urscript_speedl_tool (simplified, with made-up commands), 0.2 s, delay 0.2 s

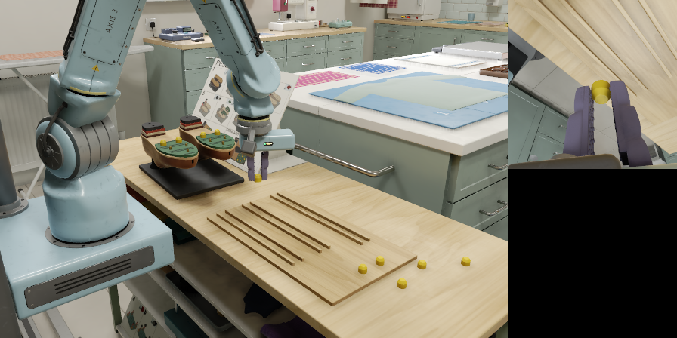R -3 355 865, 0 100 -1, 99 0 12, 14. Base. Camera 1258, 0 37 93, 100 1 0

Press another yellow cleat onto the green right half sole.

speedl(in_tool([0.238, -0.037, -0.036, 0.00, 0.00, 0.00]), a=5)
rq_move(255)
set_base([0.000, 0.000, 0.00])
